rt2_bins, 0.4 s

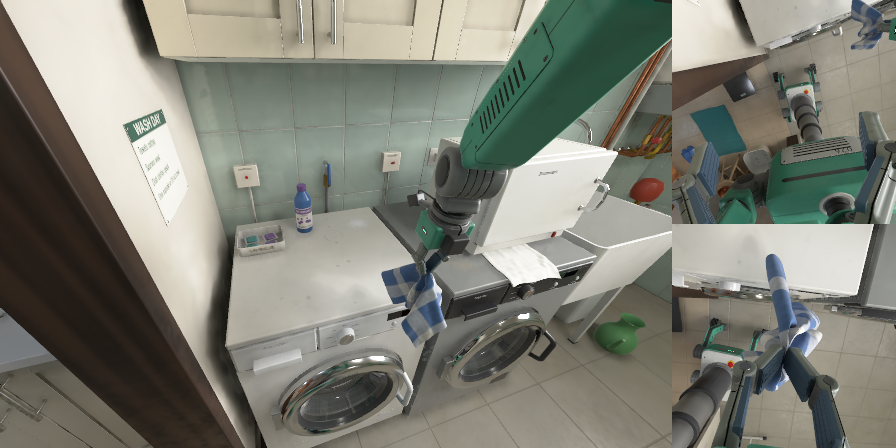R 467 -263 1056, 17 1 -99, 2 -100 0, 4. L 394 75 1469, 0 0 -100, 0 -100 0, 116. Base. Head -10 32. Camera 131 -16 1393, 84 -15 -53, -18 -98 0

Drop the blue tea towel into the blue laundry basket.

0 83 113 129 129 126 124 254 128 127 128 128 128 128 0 128 128 128 128 128
